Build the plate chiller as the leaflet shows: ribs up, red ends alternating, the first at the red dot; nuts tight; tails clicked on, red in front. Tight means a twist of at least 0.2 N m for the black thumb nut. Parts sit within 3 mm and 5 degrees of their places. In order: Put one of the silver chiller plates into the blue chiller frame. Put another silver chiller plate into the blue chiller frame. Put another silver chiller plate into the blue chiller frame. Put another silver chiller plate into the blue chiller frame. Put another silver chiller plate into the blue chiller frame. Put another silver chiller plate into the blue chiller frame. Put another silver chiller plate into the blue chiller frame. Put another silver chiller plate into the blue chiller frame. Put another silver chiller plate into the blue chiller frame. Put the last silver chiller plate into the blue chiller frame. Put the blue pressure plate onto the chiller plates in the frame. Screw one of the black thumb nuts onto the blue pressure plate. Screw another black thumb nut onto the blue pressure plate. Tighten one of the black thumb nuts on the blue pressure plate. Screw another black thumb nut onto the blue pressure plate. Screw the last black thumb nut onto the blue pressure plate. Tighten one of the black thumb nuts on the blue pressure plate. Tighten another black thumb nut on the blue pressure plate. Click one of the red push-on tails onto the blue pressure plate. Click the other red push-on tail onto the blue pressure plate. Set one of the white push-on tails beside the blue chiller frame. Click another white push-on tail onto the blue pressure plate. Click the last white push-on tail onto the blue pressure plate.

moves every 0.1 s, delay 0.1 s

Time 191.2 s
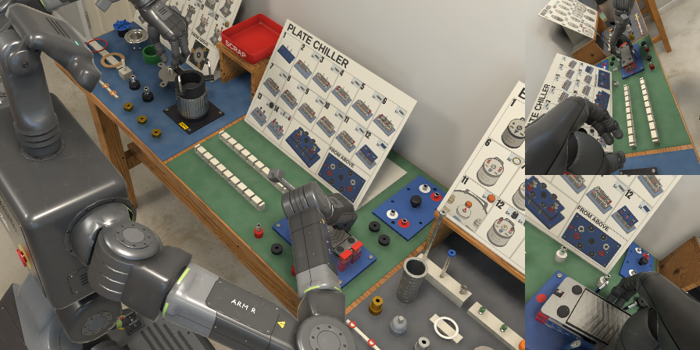C548 R536757446497600505576499565055t515511624i523580625m506581625r490543556l478542551e521705347 L446707531500600500413500549014t515468624i524439626m506439625r490460566l478460559e354685545

R499504500
R499502499
hold
R500499499
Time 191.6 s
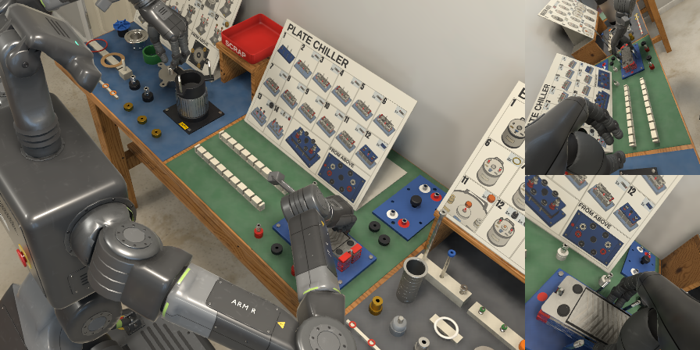C548 R535758446497600506576499565055t515511624i523580625m506581625r490543556l478542551e520706347 L446707531500600500413500549014t515468624i524439626m506439625r490460566l478460559e354685545

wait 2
Rt500506500i500497500m500497500
Rt501500500i500500501m500499500
Rt500499500i500501500m500501500
Rt500499500i500502500m500502500
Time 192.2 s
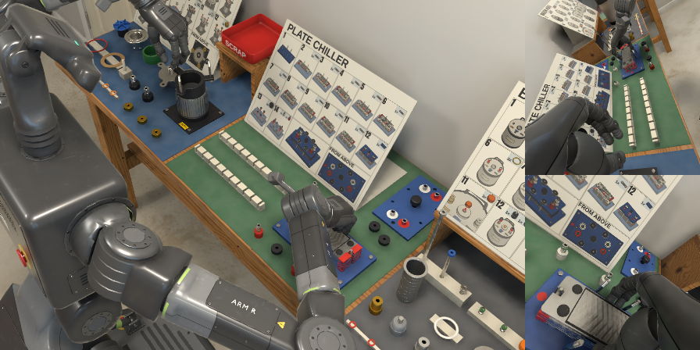C548 R535758446497600506576499565057t516509624i524581626m506581626r490543556l478542551e520706347 L446707531500600500413500549014t515468624i524439626m506439625r490460566l478460559e354685545

Rt500498500i500502500m500503500
Rt500498500i500503500m500503500
Rt500496500i500505500m500505500r500499502l500498503
Rt500498500r500498506l500499503
Rr500499505l501498506
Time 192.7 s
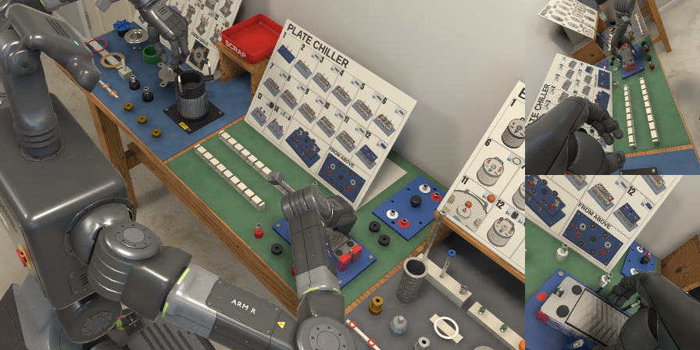C548 R535758446497600506576499565065t515506624i524586626m506586626r490542557l478541552e520706347 L446707531500600500413500549014t515468624i524439626m506439625r490460566l478460559e354685545

Rr500499503l501500504
Rr500500502l500500503
Rr500500502l500500502
R499493499r500500502
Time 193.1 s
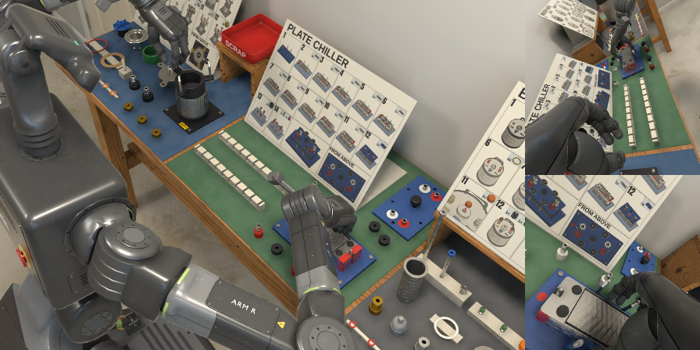C548 R535758446497600506576499565067t515506624i524587626m506587626r490541562l478540557e520706347 L446707531500600500413500549014t515468624i524439626m506439625r490460566l478460559e354685545

R500481499r500500502
R508472504500499500500r500500502l500500501
R522470512499497500500r500500502
R535476519499496500500
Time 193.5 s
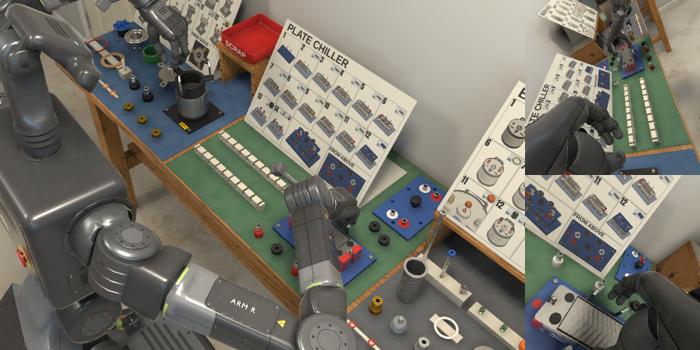C548 R539749448497600505575499566067t515506624i524587626m506587626r490541565l478540558e522703349 L446707531500600500413500549014t515468624i524439626m506439625r490460566l478460559e354685545

R543485521499496499500r500499501l501499501e509493524
R547491522499496499500e509494527
R548492522499496498500
R547494523499496498500
